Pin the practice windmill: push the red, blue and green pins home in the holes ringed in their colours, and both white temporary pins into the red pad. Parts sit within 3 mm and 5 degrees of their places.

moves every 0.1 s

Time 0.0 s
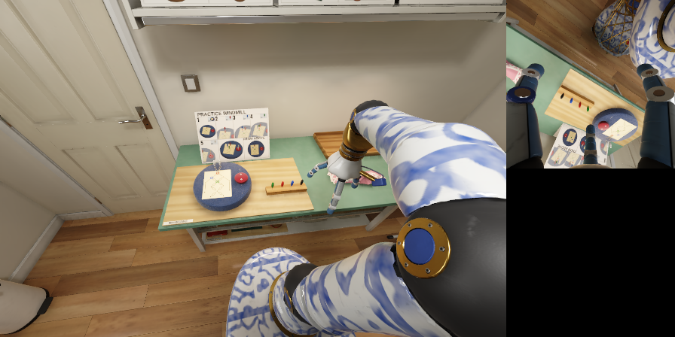C546 R566614334501600499402501482142t500418647i571541647m429541647e543535257 E489546

hold
B503503500
B512509500
B523518500
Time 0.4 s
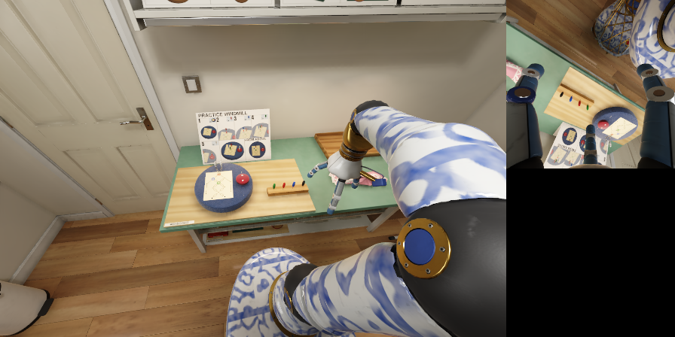C546 R566614334501600500402501482142t500418647i571541647m429541647e544535257 E489546

B532525500
B537528500
B537528500
B534527499
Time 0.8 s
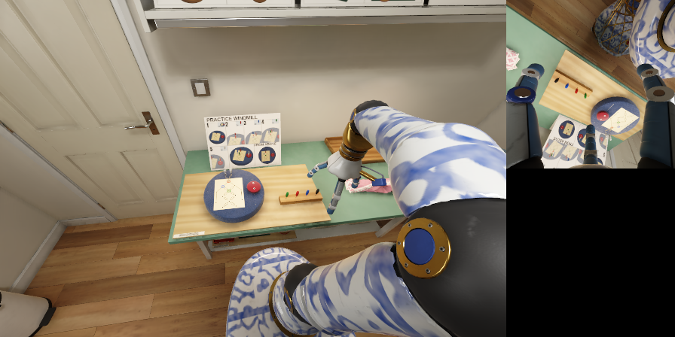C546 R566614334501600499402501482142t500418647i571541647m429541647e545535255 E489546

B526521499
B516512500
hold
hold
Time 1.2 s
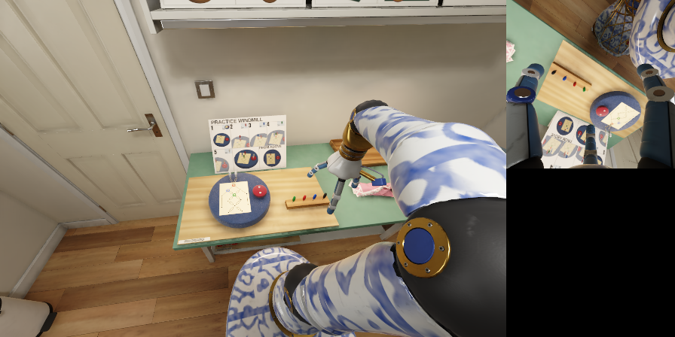C546 R566614334501600499402501482142t500418647i571541647m429541647e543535257 E489546

hold
hold
hold
hold
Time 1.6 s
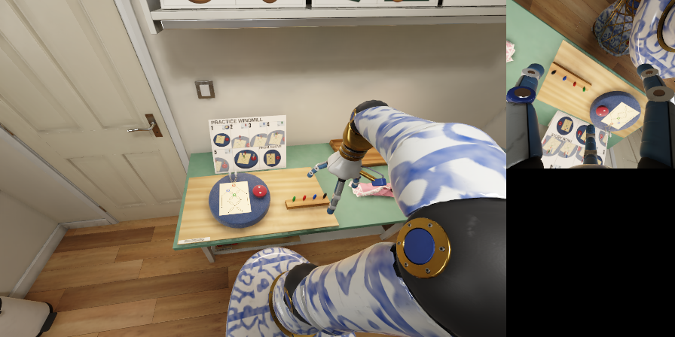C546 R566614334501600499402501482142t500418647i571541647m429541647e543535257 E489546

R500500501t500505500i496498500m504498500
R500501502t500510500i491495500m509495500
R500503502t500511500i490494500m510494500
R500505503t500509500i491495500m509495500
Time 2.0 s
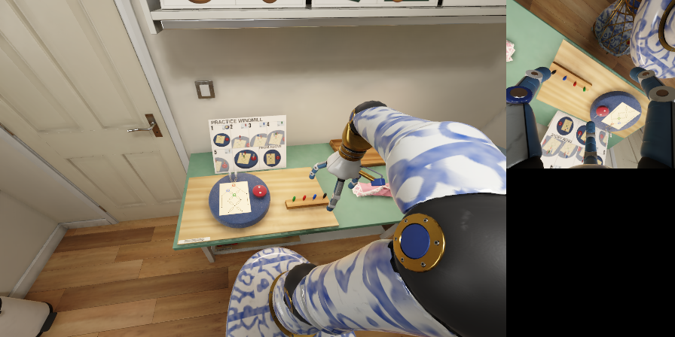C546 R566615335501600500402501482125t500429647i561535647m439535647e543535258 E489546

R499506504t500507500i491495500m509495500
R499507506t500505500i491495500m509495500
R500508507t500505500i491495500m509495500
R500509507t500506500i491495500m509495500
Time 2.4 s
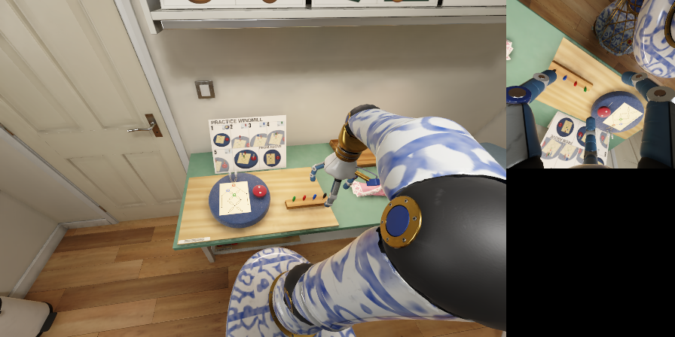C546 R566618338501600499402501482103t500437647i550529647m450529647e542535262 E489546

R500510507t500508500i491495500m509495500
R500511508t500508500i491494500m509494500
R500512510t500508500i490494500m510494500
R499513511t500508500i490494500m510494500
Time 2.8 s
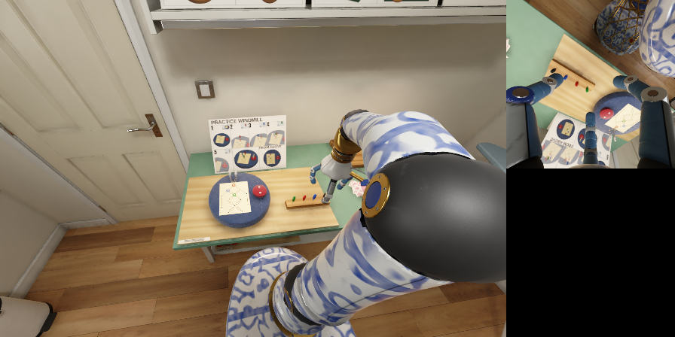C546 R566623341501600499402501482079t500447647i539522647m461522647e540535267 E489546

R500513511t500508500i489494500m511494500
R501513510t500509500i489494500m511494500
R501514511t500512499i489494499m511494499
R500515511t500512499i495497499m505497499
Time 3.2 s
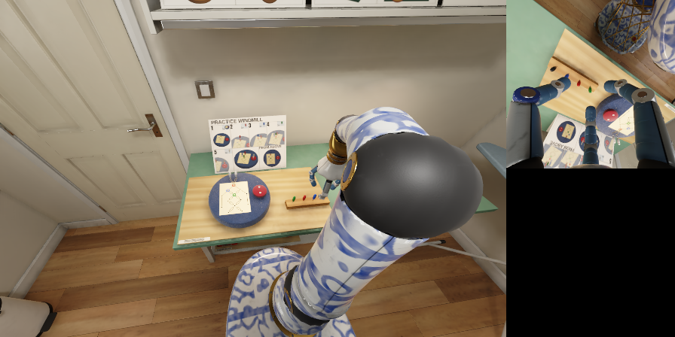C546 R566629346501600499402501482051t500460647i526515647m474515647e538535275 E489546

R499515511t500512500i496497500m504497500
R499515511t500511500
R500515511t500504498i491495497m509495497
R500515512t500501500i499500500m501500500
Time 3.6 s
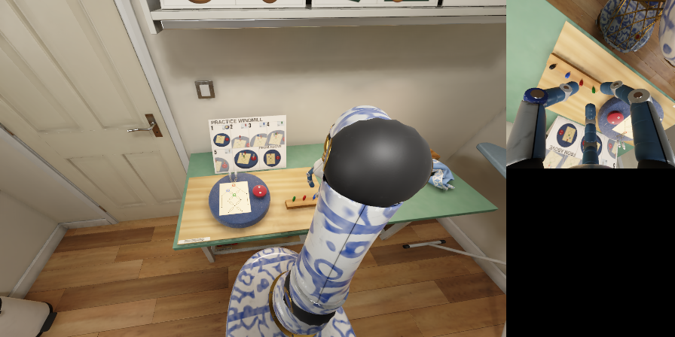C546 R565636351501600499402501482034t500471645i520511645m480511645e536536284 E489546

R500515512t500502500i497499499m503499499
R499515512t500510498i491495496m509495496
R499514511t500502501i502501501m498501501
R499514511t500499501
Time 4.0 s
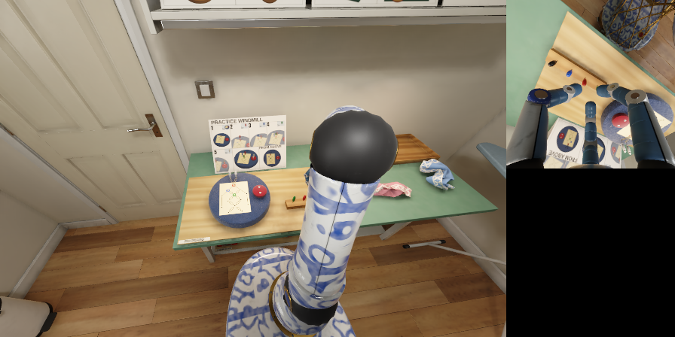C546 R565643356501600499402501482028t500475646i518511645m482511645e534538292 E489546

R499514511
R500514511
R500513510
R500511508
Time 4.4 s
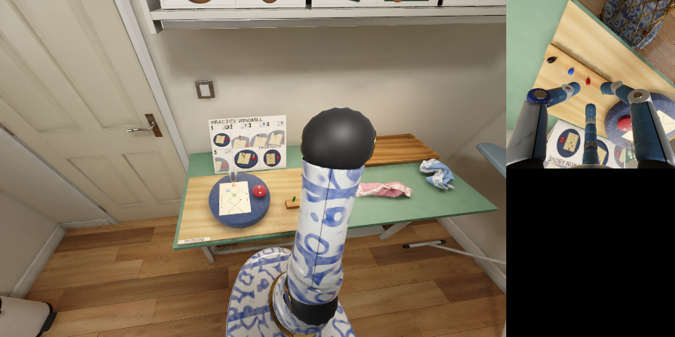C546 R565649361501600499402501482036t500473646i522513647m478513647e533541300 E489546

R500510507
R501510506
R500509506
R500508506
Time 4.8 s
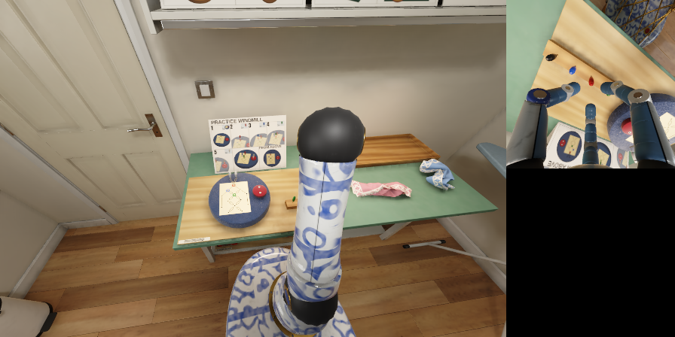C546 R565652363501600499402501482036t500473646i522513647m478513647e533543304 E489546

R500506505
R500504503
R500503502
R500502502
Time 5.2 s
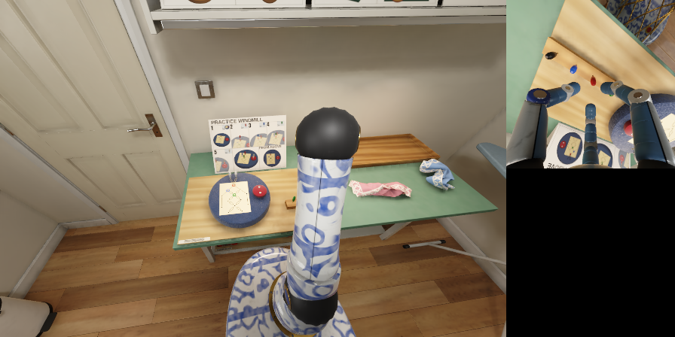C546 R565655365501600499402501482036t500473646i522513647m478513647e533545307 E489546

R500501501
hold
hold
hold
R500500500500498500500t500505500i496498500m504497500
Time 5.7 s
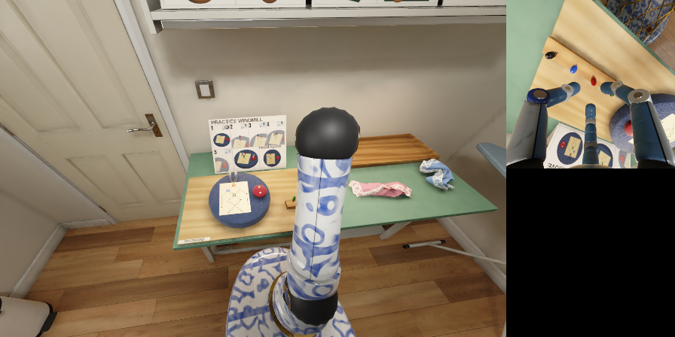C546 R565655365501600499402501482036t500474646i522513647m478513647e533545307 E489546

R500502500500496500500
R499504501500493500500i496498500m504498500
R498505501500490500500t500504499i494496498m506497498
R498506500500487500500t500501500i499499500m501500500
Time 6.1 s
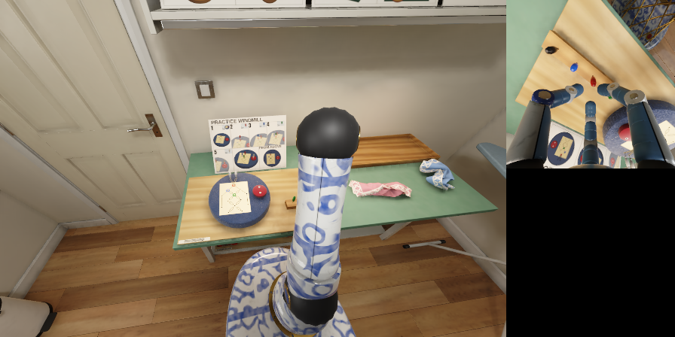C546 R564657365501600500405501470023t500480646i517510646m483509646e534545308 E489546

R498507500500486500500
R498509499500486500500
R498510499500487500500
R498510499500489500500e499503505
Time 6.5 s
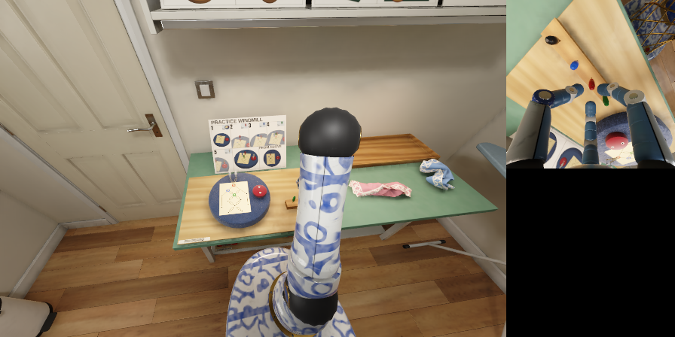C546 R563661365501600500413501451025t500479646i518510647m482510647e535546309 E489546

R498510500500492500500
R499510500501495500500
R500510500
R500510500500499500500
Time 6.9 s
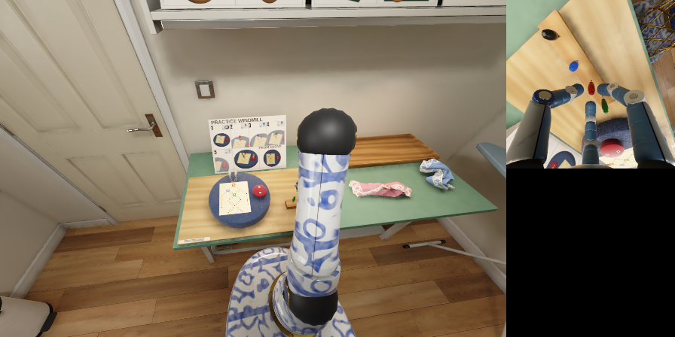C546 R563665365501600500416501445025t500479646i518510647m482510647e535548312 E489546

R500510500
R500509500
R500507500
R500506500
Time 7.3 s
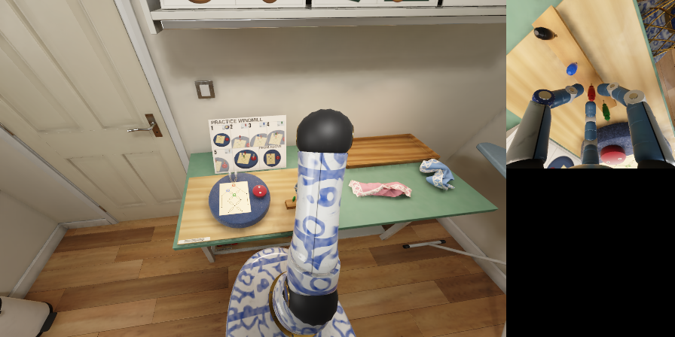C546 R563669365501600500416501445025t500479646i518510647m482510647e535549314 E489546

R500505500
R500504500
R500503500
hold
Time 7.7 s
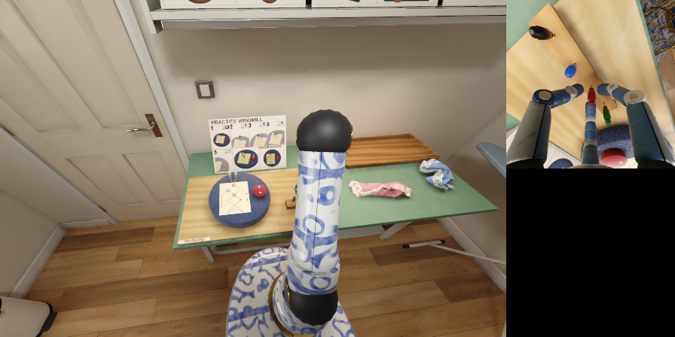C546 R563671365501600500416501445025t500479646i518510647m482510647e536550315 E489546

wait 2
R499499499
Rt500502500i497499500m503498500
R499500499t500504500i495498500m504497500
Rt500504500i495497500m505497500
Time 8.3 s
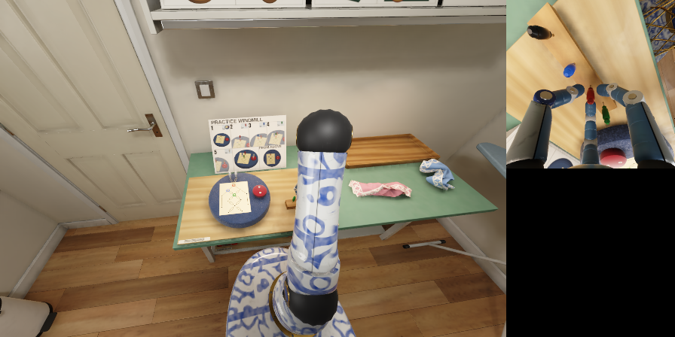C546 R563671365501600500416501445021t500481646i516509647m484509647e536550315 E489546

Rt500504500i495497500m505497500
Rt500504500i495497500m505497500
Rt500504500i495497500m505497500
Rt500505500i495497499m505497499
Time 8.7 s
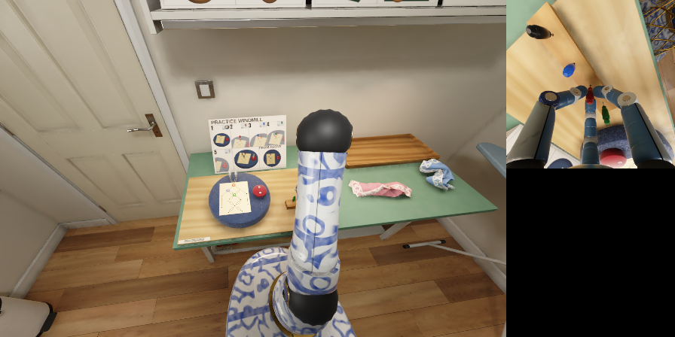C546 R563671365501600500416501445010t500486647i511506647m489506647e536550315 E489546

Rt500503498i495497496m506497496
Rt500509494i487492491m513493491
Rt500515491i481489486m519489486
Ri480489487m519489487
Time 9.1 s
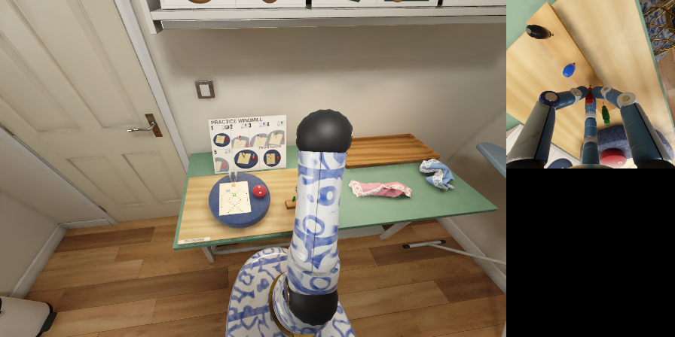C546 R563671365501600500416501445007t500487646i509505646m491505646e536550315 E489546

hold
hold
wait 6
R500499499
hold
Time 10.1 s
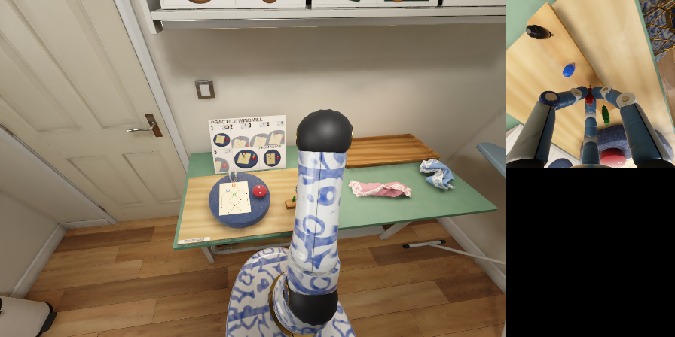C546 R563671364501600500416501445006t500487646i509505646m491505646e536550315 E489546

R500497499
R500496500
R499495500
R499493500m518488487
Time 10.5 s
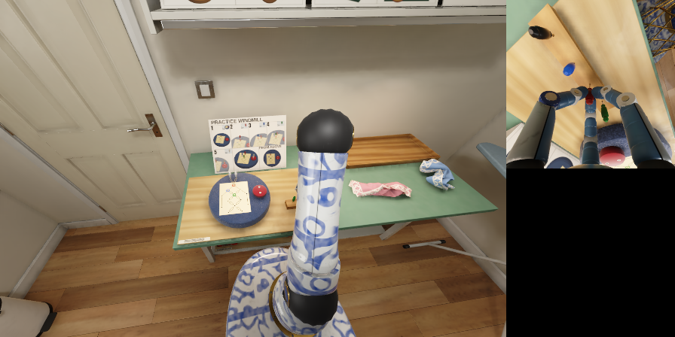C546 R562669364501600500416501445006t500487646i509505646m491505646e535549314 E489546

R500492500
R501492500
R500491500
R500490500
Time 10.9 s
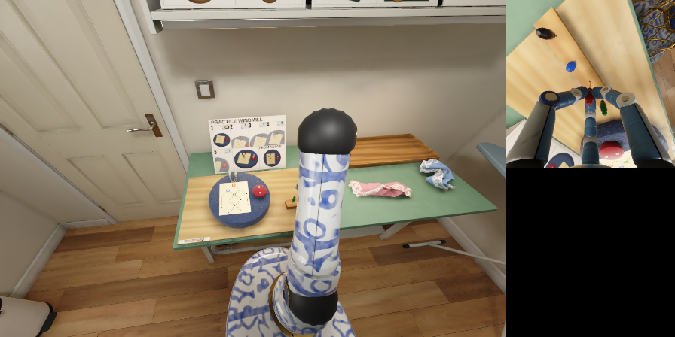C546 R562666364501600500416501445006t500487646i509505646m491505646e535548311 E489546

R500490500
R501490500
R501489500
R500488500
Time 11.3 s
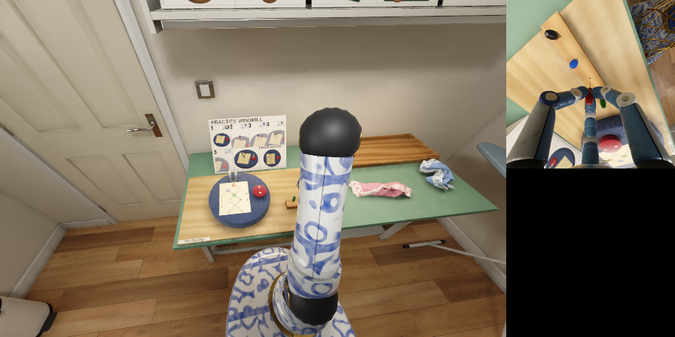C546 R563661364501600500416501445006t500487646i509505646m491505646e535546309 E489546

R500487501
R500487501
R500487500
R500488500
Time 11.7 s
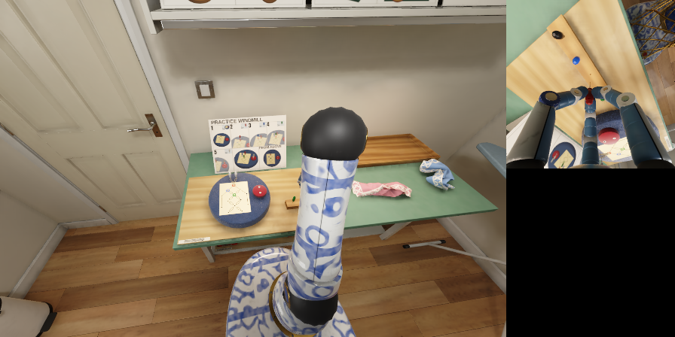C546 R563656365501600500416501445006t500487646i509505646m491505646e535544306 E489546

R500491500
R500495500
hold
hold
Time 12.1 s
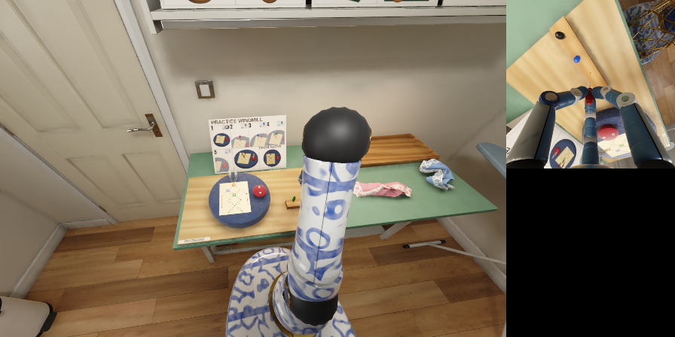C546 R563653365501600500416501445006t500487646i509505646m491505646e535543304 E489546

hold
R498498500
R496496501
R492493502
R489491503t500515492i482490488m517488488
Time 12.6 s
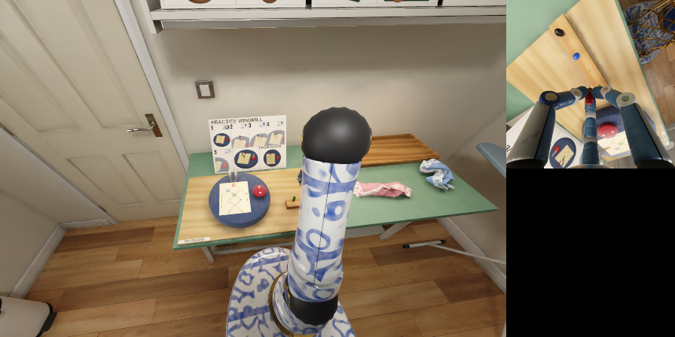C546 R561651365501600500416501445006t500487646i509505646m491505646e534543303 E489546

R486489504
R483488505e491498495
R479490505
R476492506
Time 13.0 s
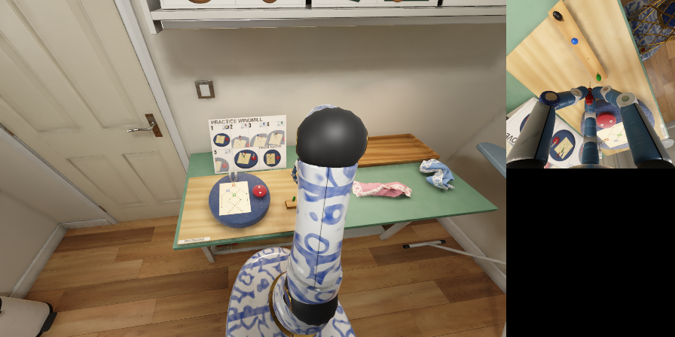C546 R553647367501600500416501445006t500487646i509505646m491505646e531542301 E489546

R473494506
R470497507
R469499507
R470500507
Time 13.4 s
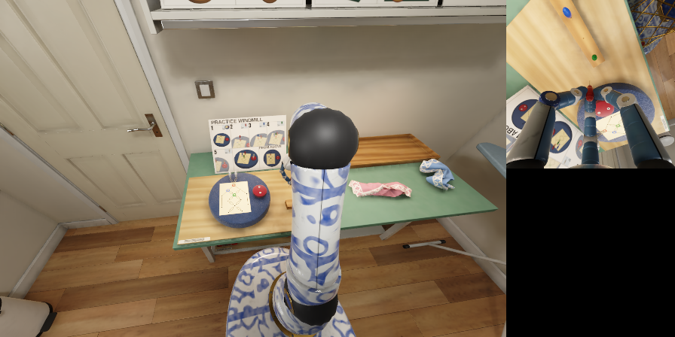C546 R541645370502600500416501445000t500491644i505504644m495500643e528542300 E489546

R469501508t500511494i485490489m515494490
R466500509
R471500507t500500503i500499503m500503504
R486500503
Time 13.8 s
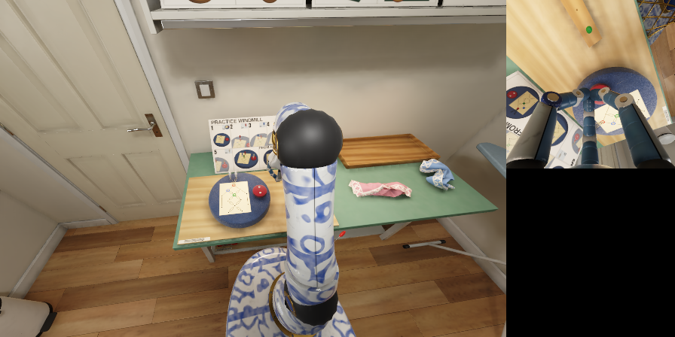C546 R527645373502600500416501445000t500490645i505504645m494501644e523543302 E489546

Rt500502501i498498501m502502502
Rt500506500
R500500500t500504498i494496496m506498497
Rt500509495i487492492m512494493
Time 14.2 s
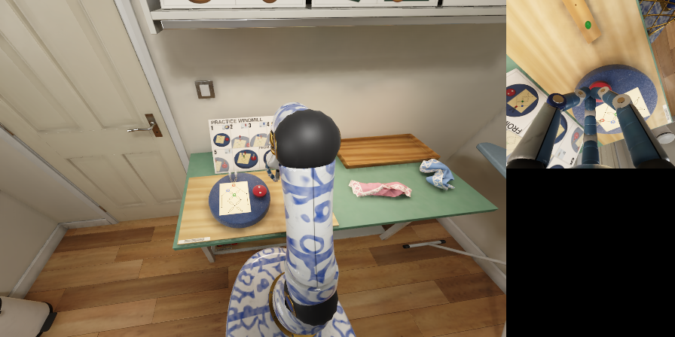C546 R527645373501600500416501445000t500492648i506504648m493503647e523543302 E489546

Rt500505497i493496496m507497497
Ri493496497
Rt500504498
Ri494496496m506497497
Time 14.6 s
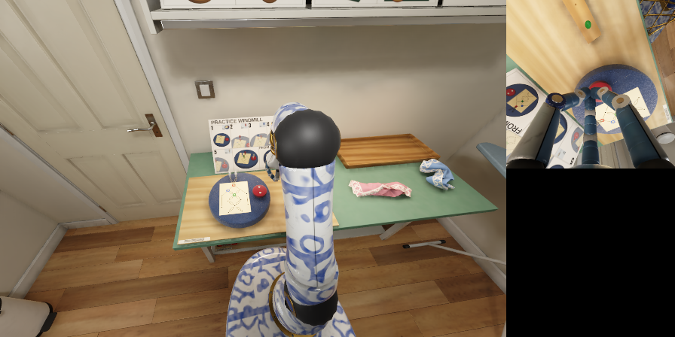C546 R526645373501600500416501445000t500492647i506503648m494503647e523543302 E489546

R501499500t500499499i499499498m501500498
R502499499t500480502i517510502m483510502
R505498498500501500500t500463501i529517501m471518501
R507497497500502500500t500462499i532518500m468519500
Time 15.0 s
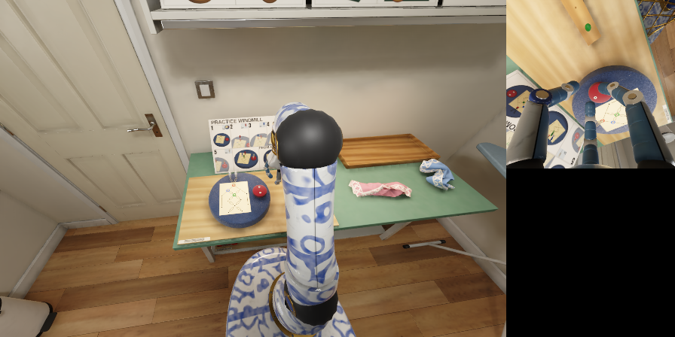C546 R528645373501600500416501446047t500464649i525514649m475514649e524543302 E489546

R509496496500503500500t500476498i527515498m474516498
R511495495500503500500i515509498m485509498
R514494493500503500500
R516494492500504500500
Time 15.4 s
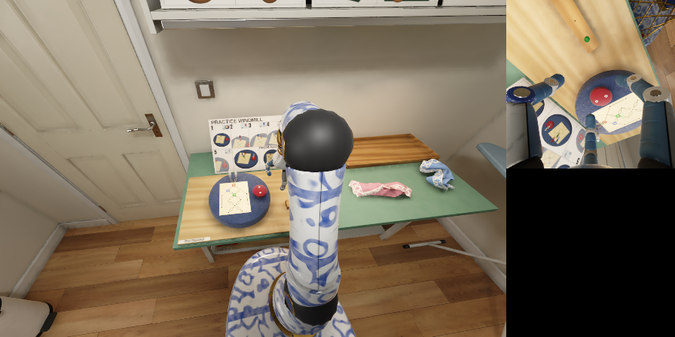C546 R533643370501600500413501450087t500448647i545526647m455526647e526542299 E489546

R517494492500505500500
R519493492499505500500
R520493492499505500500
R522492492500505499500
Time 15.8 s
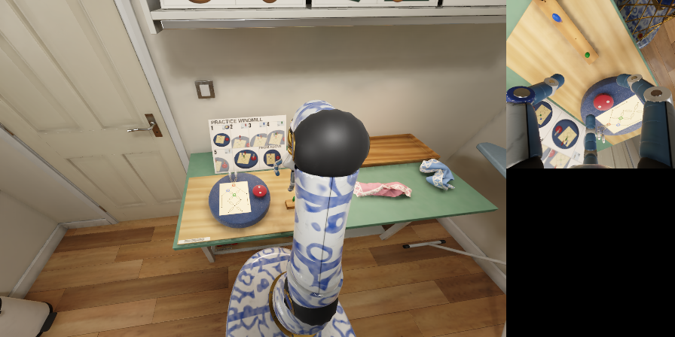C546 R542640367501600500410501457088t500448647i545526647m455526647e529540296 E489546

R522492491500505499500
R523492490500505500500
R523492490500505500500
R523493490500506500500
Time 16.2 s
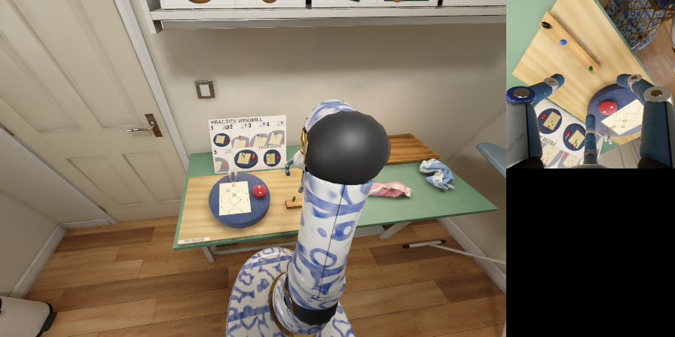C546 R552636363501600500407501464088t500448647i545526647m455526647e532538292 E489546

R523493491500506500500
R522493492499505500500
R521493492499505500500
R520493491500505500500
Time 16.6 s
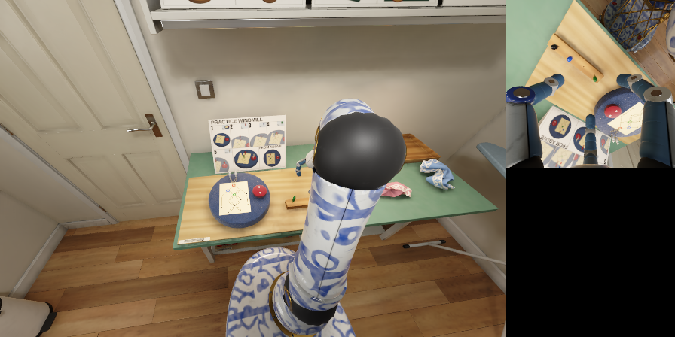C546 R561633359501600500404501472088t500448647i545526647m455526647e534538290 E489546

R519493491500505499500
R518493492500505499500
R516494493500504500500
R514494493500503500500
